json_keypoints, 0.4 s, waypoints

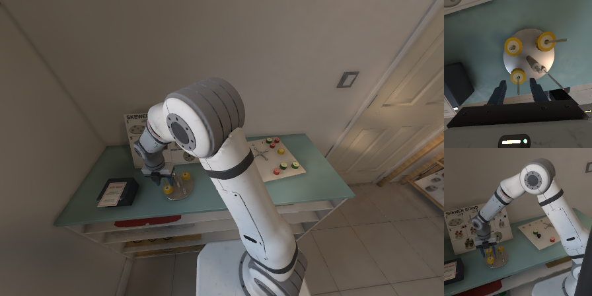R 403 365 97, 0 0 -100, -10 -99 0, 50. Base. Camera 6 143 671, 72 -6 -69, -9 -100 0
{"arm": {"points": [402.8, 365.2, 217.2, 406.5, 400.0, 97.2, 399.2, 330.5, 97.2]}, "base": [0.0, 0.0, 0.000]}

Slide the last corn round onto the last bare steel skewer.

{"arm": {"points": [415.8, 328.7, 279.3, 420.1, 369.4, 159.2, 411.5, 287.9, 159.3]}, "base": [-0.1, 0.0, 0.000]}
